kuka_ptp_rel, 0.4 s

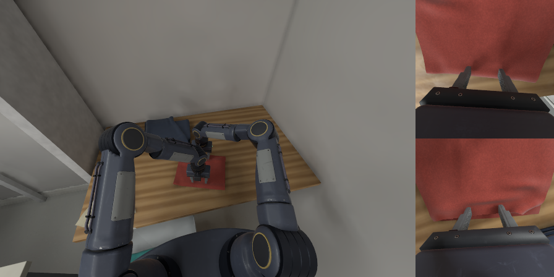R joints 12 77 38 66 -67 65 -120, 590 -99 833, -1 0 -100, 29 96 0, 60. L joints -19 70 15 89 -50 44 52, 441 -55 835, -1 0 -100, -29 -96 0, 60. Torso joints 590. Base. Head -12 48. Camera 52 -17 1602, 65 -14 -75, -21 -98 0

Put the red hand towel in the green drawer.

R: PTP_REL {A1 0.01, A2 1.65, A3 -0.87, A4 -1.03, A5 -0.43, A6 -1.21, A7 -0.23}
L: PTP_REL {A1 -0.06, A2 1.97, A3 -0.96, A4 -0.87, A5 -0.59, A6 -1.39, A7 0.29}
L: GRIP(60.2)
